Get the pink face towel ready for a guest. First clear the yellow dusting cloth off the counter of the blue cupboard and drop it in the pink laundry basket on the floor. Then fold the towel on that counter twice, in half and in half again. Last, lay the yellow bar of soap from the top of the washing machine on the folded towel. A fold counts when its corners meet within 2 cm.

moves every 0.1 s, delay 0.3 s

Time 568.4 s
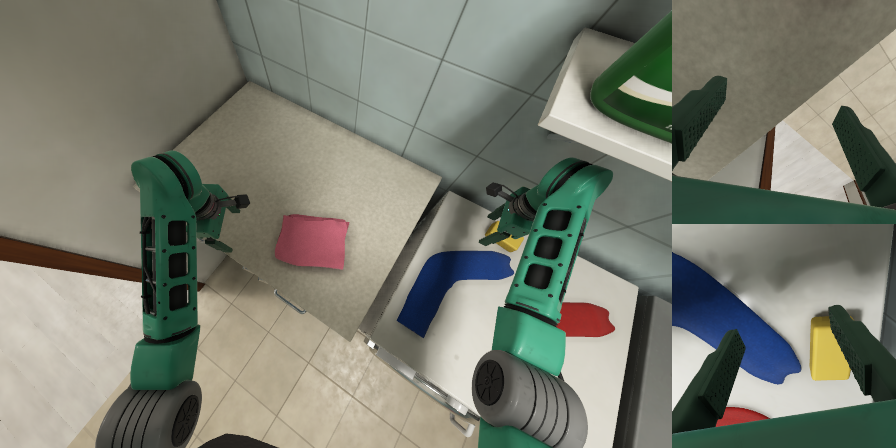C569 R611658308498600500551501586078e568602225 L424649305500600500498500400100e427613214

R535498495501506499500 L481500501
R522499496500503499503 L488500500
R510500498500501499503 L494500500
R503500500500501500503
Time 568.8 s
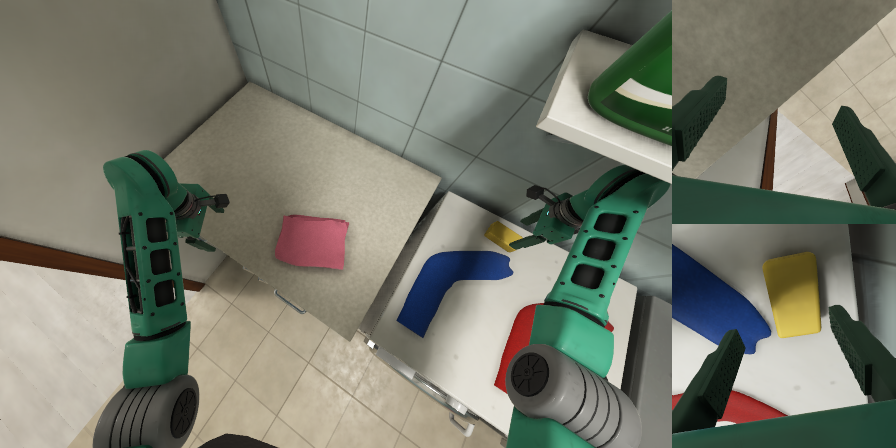C569 R630657306497600502560500580078e578596227 L414649305500600500498500400100e426613215

R500500500500500500503
R500500500500500500503
L500500500
hold
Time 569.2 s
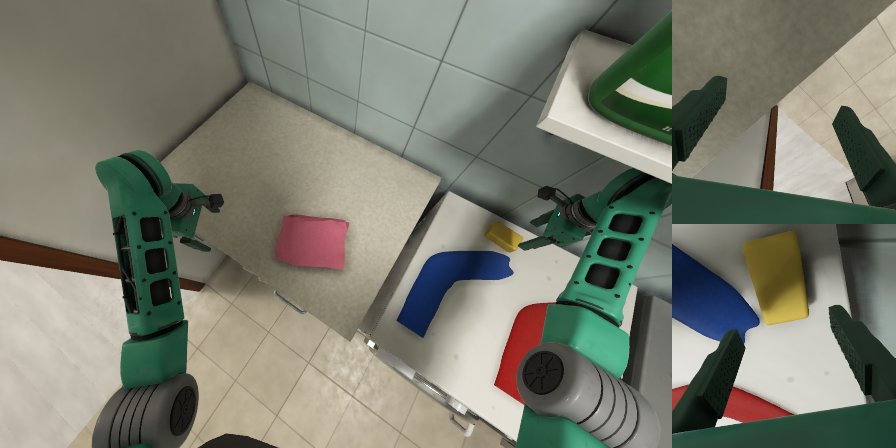C569 R633658305497600502561500579080e579595227 L413649305500600500498500400100e426613215

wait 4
R494513506500501500496
R488526512500503500494
R486534512500503500500
R492533509
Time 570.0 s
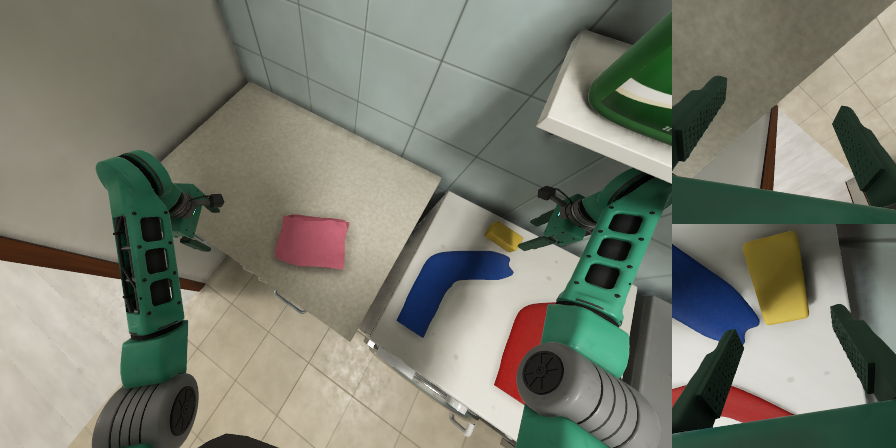C569 R633658306498600502562500579080e579596228 L413649305500600500498500400100e426613215

R497532504500501500500
R499526502
R499514501
R500505500
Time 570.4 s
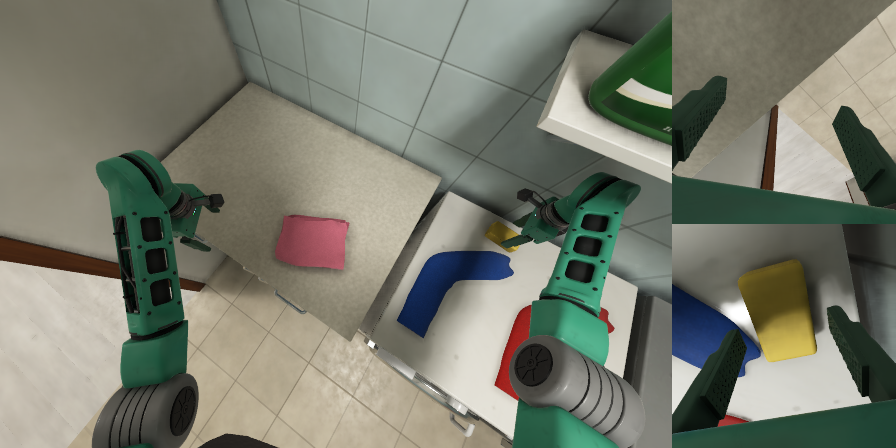C569 R628672310498600501564500577075e578597231 L413649305500600500498500400100e426613215

hold
R500500500500500500465
R500500500
hold
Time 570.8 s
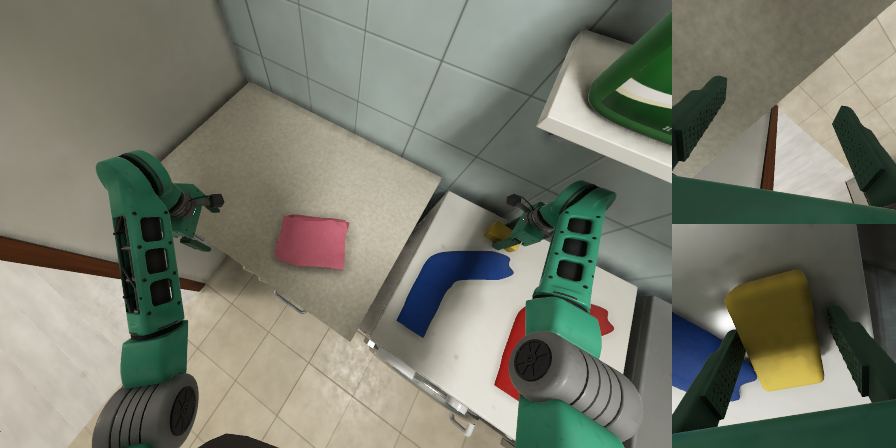C569 R628677310498600502564500577075e578597231 L413649305500600500498500400100e426613215

hold
hold
hold
hold
hold
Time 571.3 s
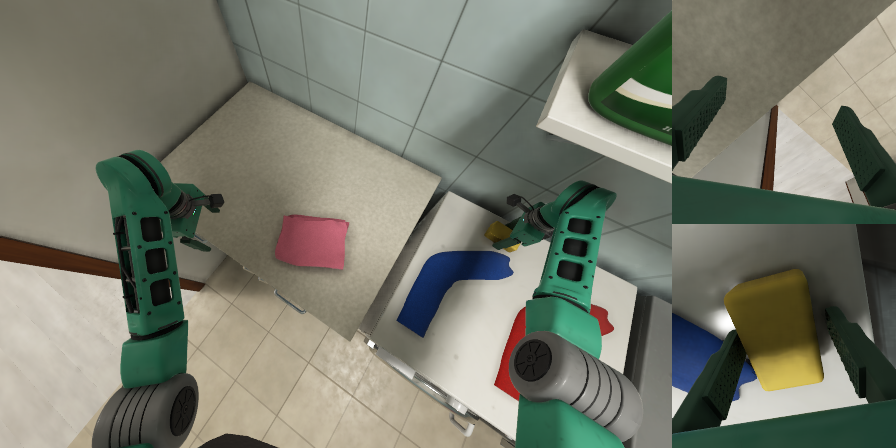C569 R628677310498600502564500577064e578597231 L413649305500600500498500400100e426613215

hold
hold
hold
hold
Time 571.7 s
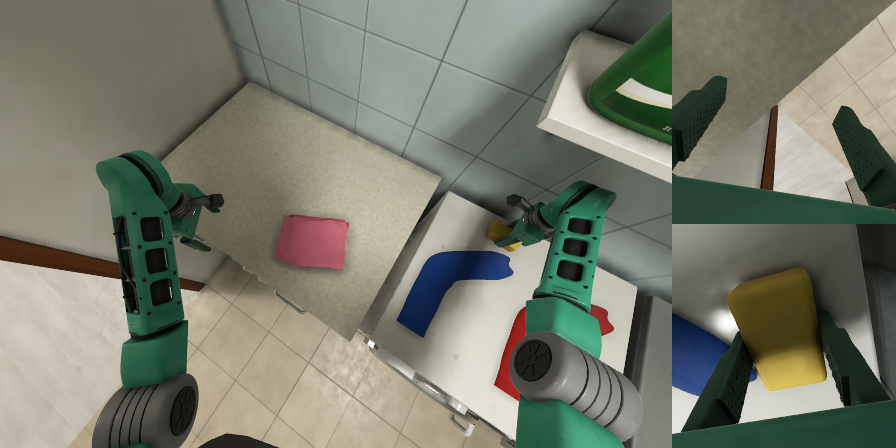C569 R628677310498600502564500577055e578597231 L413649305500600500498500400100e426613215

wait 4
R500486500
R498472499
R489462496
R476463490500500500500
R464470485
R459477482
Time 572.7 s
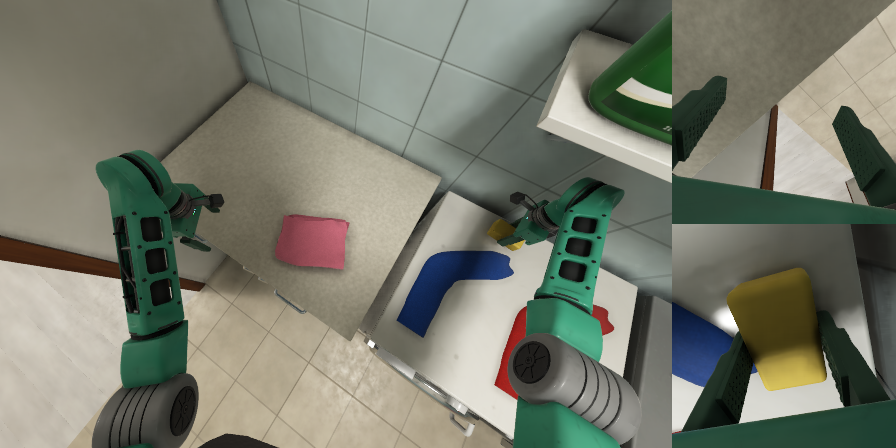C569 R628670310498600502564500576055e576599229 L413649305500600500498500400100e426613215

R463483484
R472487488
R485493494
hold
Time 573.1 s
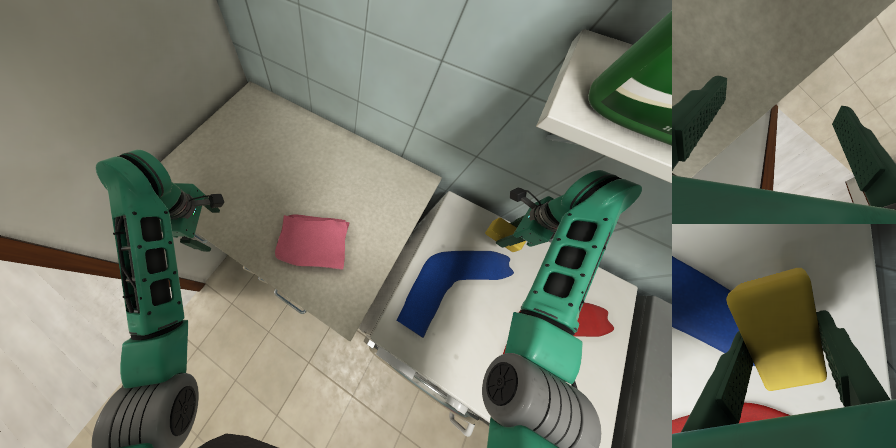C569 R613658303498600503564499576055e567607219 L413649305500600500498500400100e426613215

R500499500
hold
hold
R490499500500499500500
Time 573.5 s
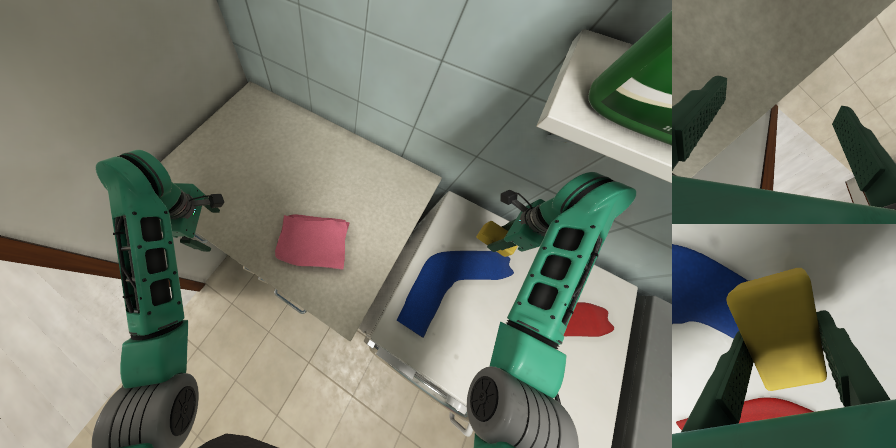C569 R608656301498600502564500577055e565607218 L413649305500600500498500400100e426613215

R479499501500498500500
R463499502500496500500
R452499503500494500500
R445499503500492500500
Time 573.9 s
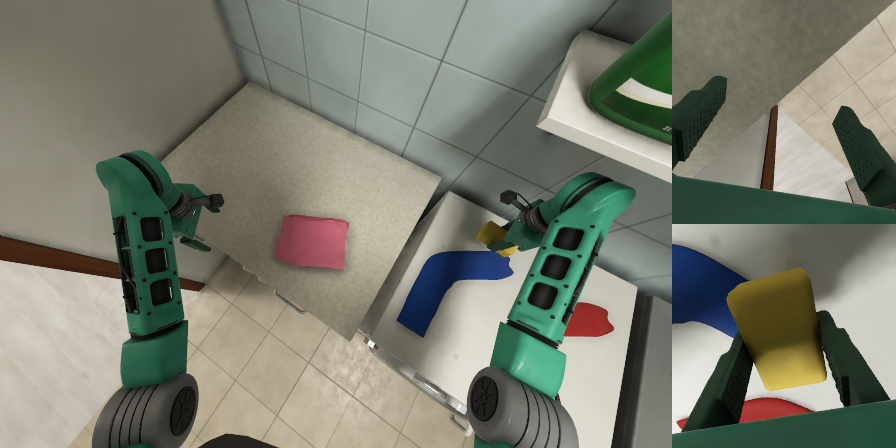C569 R605655301498600502564500577055e563608217 L413649305500600500498500400100e426613215

R443499503500492500500
R443498503500493500500
R442498504499493501500
R442498504499492501500
